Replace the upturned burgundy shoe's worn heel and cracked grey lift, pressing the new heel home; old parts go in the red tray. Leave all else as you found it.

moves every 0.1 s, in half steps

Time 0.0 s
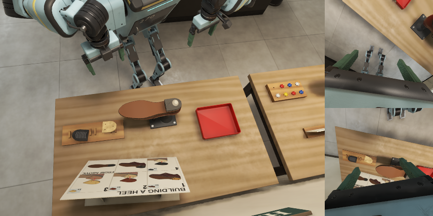C567 R457654353500600500583500555110e390617387 L551664398500600500417501444110e603641446

hold
B503499495
B510498484
B520495468
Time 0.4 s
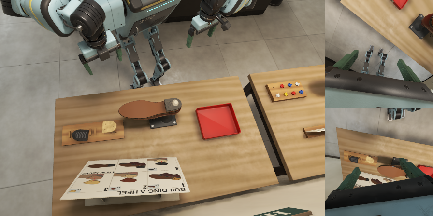C567 R454653352500600499585500553110e389617388 L549664394501600500415501447110e603641442

B530492453
B537490441
B541488433
B543487429
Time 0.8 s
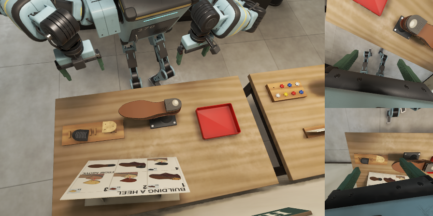C567 R435654343500600500593500537110e379617390 L537664368500600500407501463110e599641409

B543487430
B540489435
B534491444
B527493456
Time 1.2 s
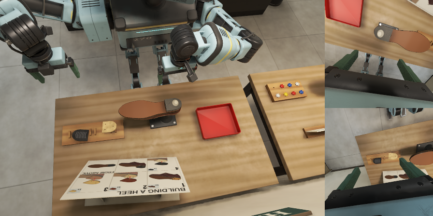C567 R415654338500600500598500519110e368617396 L519664343501600501402501480110e587641371

B517495471
B507498487
hold
hold
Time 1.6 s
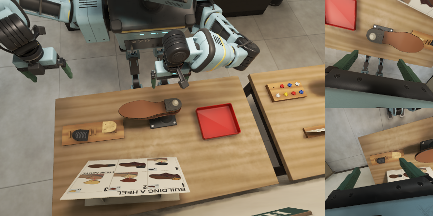C567 R410654339500600500599500515110e364617398 L515664340501600500401501484110e582641362

hold
hold
hold
hold
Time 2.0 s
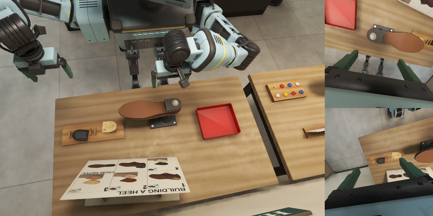C567 R410654338500600500599500515110e365617398 L515664340501600500401501484110e582641362

hold
L506514494500500500496e511498504
L511530485500500500489e518490508
L519546479e531490514
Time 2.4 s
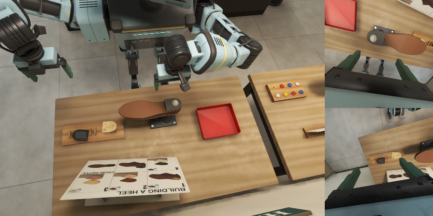C567 R411654338500600500599500515110e365617398 L517668338501600500401501484099e584640363

L523554476500500500494e531492514
L522558474500498500500e527490513
L517554475500498500497e520496509
L513542482
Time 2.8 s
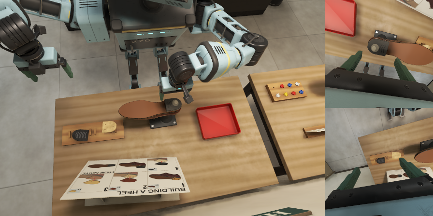C567 R411654338500600500599500515110e365617398 L521680333501600501401501483090e590639365

L512528488
L506514494
hold
L500500500
hold
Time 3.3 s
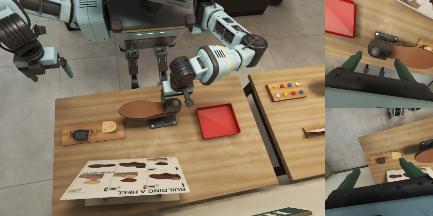C567 R411654338500600500599500515110e365617398 L522683332501600500401501483090e591641365

hold
R501500498
R502502497498500499500
R504504493497498498500
R506506490495498497500
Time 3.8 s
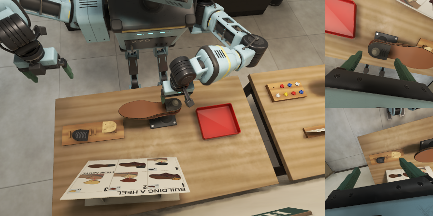C567 R411654338500600499599500516110e365618397 L522683332501600500401501483090e591641365

R506506485491498495500
R509508480490498494500
R511510477488496493500e496504502
R515510474486496492500e498502503
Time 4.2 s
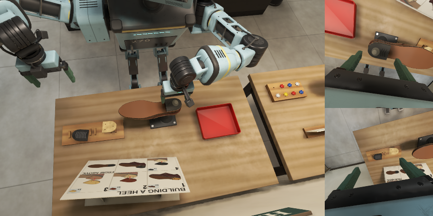C567 R413656334505600492598497518110e364619397 L522683332501600500401501483090e591641365

R517508471484496491500e496506502
R519510467481494489500e493512500
R519510465478494490500e493512500
R522508462477494489500e493512500
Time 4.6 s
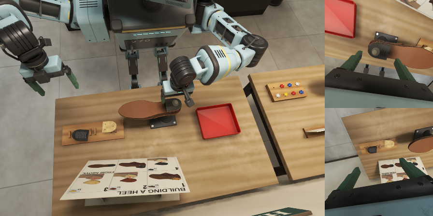C567 R417658327513597479597492523110e363620397 L522683332501600500401501483090e591641365

R526506460476492486500e493512500
R527504458474490485500e493514500
R528500456471490486500e491516499
R530496457470490484500e491518499
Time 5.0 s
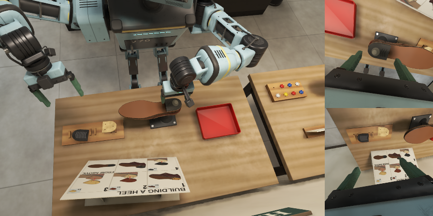C567 R423659318524590463594487531110e361623397 L522683332501600500401501483090e591641365

R532492458467488485500e490518501
R532488458465486484500e489522503
R530482457462486485500e489524503
R527480458458486485500e486528504
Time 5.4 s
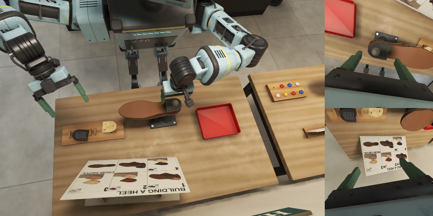C567 R430656309538574445589486543110e359627397 L522683332501600500401501483090e591641365

R523474460455484485500e485530505
R519468465452482488500e484534507
R517466468449482488500e484538507
R517460475446482489500e484540507
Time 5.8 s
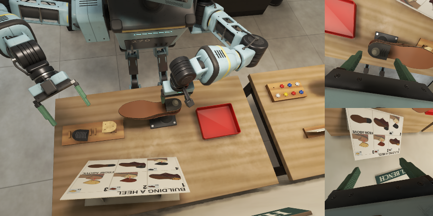C567 R434650301553547430581495558110e356634399 L522683332501600500401501483090e591641365

R515458483442482492500e484546507
R511456490438482496500e485550505
R502458497432484502500e483564506
R494464499426486508500e486574501
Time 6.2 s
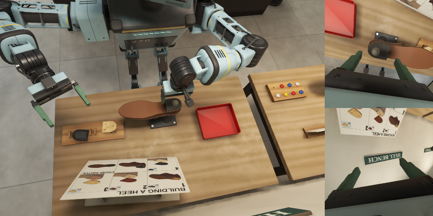C567 R436641299564511424573521565110e353644400 L523683332501600500401501483090e591641365

R490476501426490515500e490578497
R494484503429496518500e493572491
R503482506433496519500e499566486
R515482511439494520500
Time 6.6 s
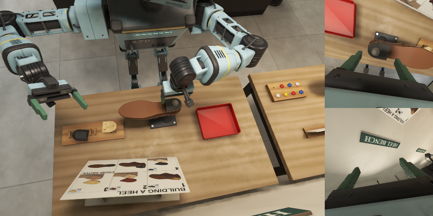C567 R435637299568480430566559547110e352659399 L522683332501600500401501483090e591641365

R527482518438492522500
R537488524441492521500
R544490528442492519500
R551496532444488520500
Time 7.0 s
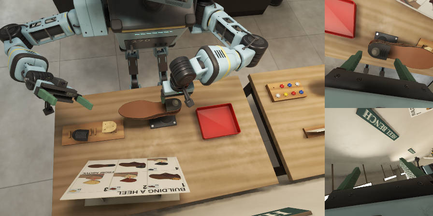C567 R443634304576463447553583519110e354670392 L522683332501600500401501483090e591641365

R558502536445486523500
R565508540446486524500
R569516541448486525500
R572522543447484527500
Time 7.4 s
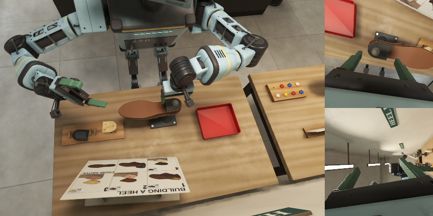C567 R456635313587460471537592487110e358677384 L522683332501600500401501483090e591640365

R572530543446482529500
R571536544449482528500
R571542542451482529500
R569548541451482532500
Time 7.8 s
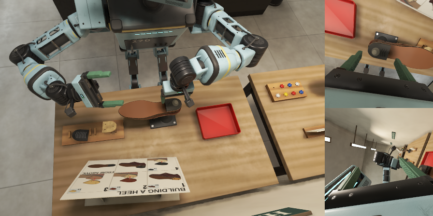C567 R471642322596473497523587456110e365679374 L522683332501600500401501483090e591640365

R564552538451482532500
R559554534452482530500
R554556530454482531500
R549558524456482532500
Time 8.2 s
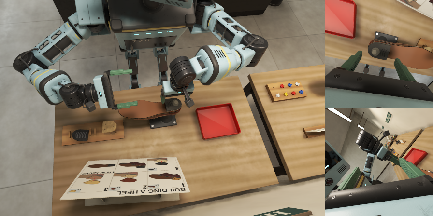C567 R484654330599497516513569429110e371678365 L522683332501600500401501483090e591640365

R543558518458482531500
R537558512459484530500
R530556508461486531500
R526554504462486529500
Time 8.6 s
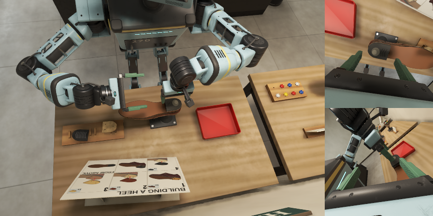C567 R493666333594525524510547412110e378675358 L522683332501600500401501483090e591640365

R521550501465488528500
R516546496467488525500e520476477
R511540493470490524500
R508536491472492523500
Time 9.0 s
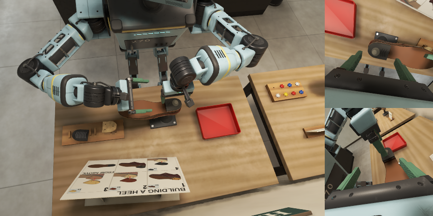C567 R496676332585548523512526404110e383671352 L522683332501600500401501483090e591641365

R506530490473492522500
R504528489477492519500
R503524488480494518500
R503520488482496515500
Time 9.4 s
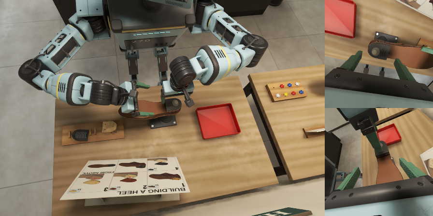C567 R498682330576563518515510402110e387667349 L522683332501600500401501483090e591641365

R502514489484496511500
R500512493488496509500
R500508493491498507500
R499506495494500506500
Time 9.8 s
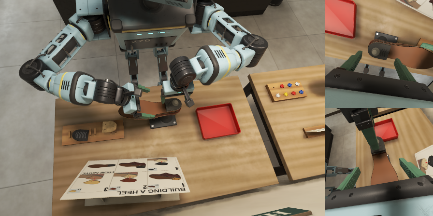C567 R498685328571569513517502401110e389666348 L522683332501600500401501483090e591641365

hold
hold
R506510501500500500460e504496498
R514518504500498500460
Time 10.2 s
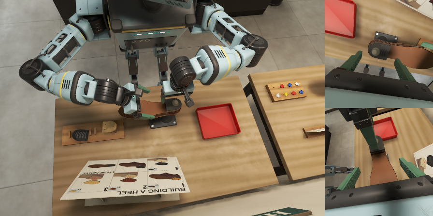C567 R498686328570571512516501401106e389665348 L522683332501600500401501483090e591641365

R517520503500498500460
R515522502500500500460 L500502500
R514522504500500500460 L500518500
R514520504500500500460 L502536501
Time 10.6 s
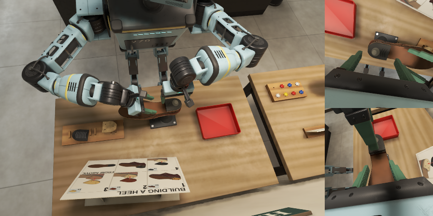C567 R501691328570571513517501402048e391667346 L522684332501600500401501483090e591641365

R511520502500500500460 L502546501
R506522501500500500466 L500548500499500502500
R503522499 L500538500
R501520498 L500524500
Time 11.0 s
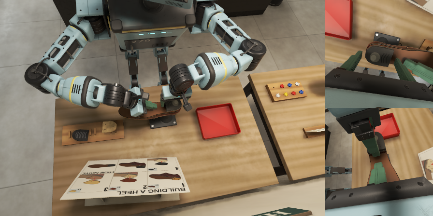C567 R503695329570570513517501402000e392669346 L523694332500600500401500483090e593647365

L501510498
hold
hold
R496516500 L498500499500500500460
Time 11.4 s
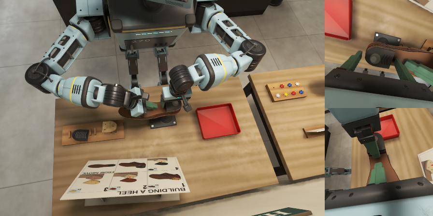C567 R503695328571570512517500402000e392669346 L523695332500600500401500483090e593647365

L498500499500500500460
L498500499500500500460
L499500497500500500460
L499500497500500500490
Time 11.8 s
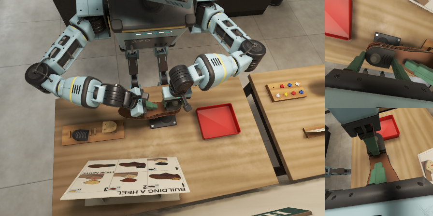C567 R503695328571569512517500402000e392669346 L523695332500600500401500483072e593647365

L499496497500500500490
L499490497500500500490
L499484497
L501482498
L500478500
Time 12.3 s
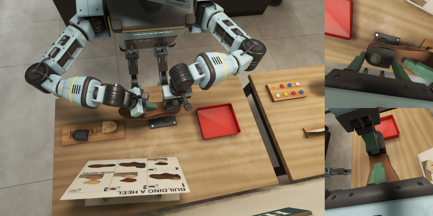C567 R503695328571569512517500402000e392669346 L523692332500600500401500483072e593646365

L500468500
L498466499
L499472497
L501484498e498482503
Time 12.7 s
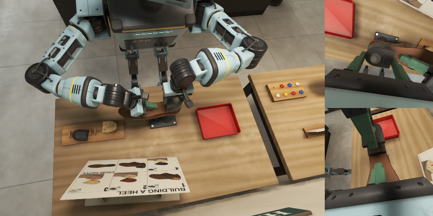C567 R503695328571569512517500402000e392669346 L523686332500600500401500483072e592643365

Le501490503
hold
hold
hold
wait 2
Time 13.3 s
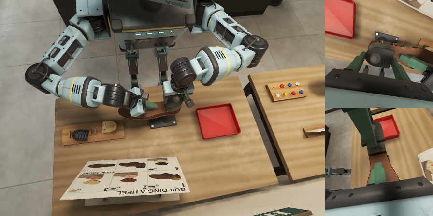C567 R503695328571569512517500402000e392669346 L523685332500600500401500483072e592642365

L500502496
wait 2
L498500499
hold
R496504500 L510500499
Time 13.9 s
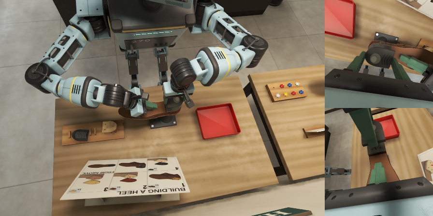C567 R503695328571569512517500402000e392669346 L523685332500600500401500483072e592642365

R490484501 L531500499
R473464498500502504514 L558500499
R446450494500502504510 L582502502
R418462489500502507540 L597506504
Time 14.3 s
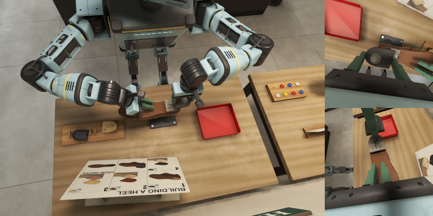C567 R497689328569571512516501401010e388666348 L534685332500600500401500483072e601643370

R399484482501504514540e444476539 L601508506
R391496480502504517540e445478542 L599510505
R391500480501506519540e452482542 L600518503501500498500e561512554
R391508480502506520527e454490543 L595532505
